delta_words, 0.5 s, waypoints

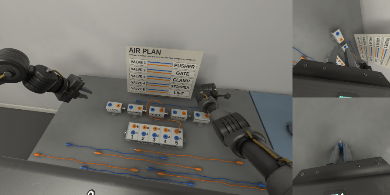R 456 735 453, 57 82 -7, -11 0 -99, 14. L -283 502 390, 34 86 37, 68 -50 54, 22. Base. Camera 751, 0 81 59, 100 0 0

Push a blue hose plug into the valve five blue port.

R right 0 close 14 L right 0 B500500500
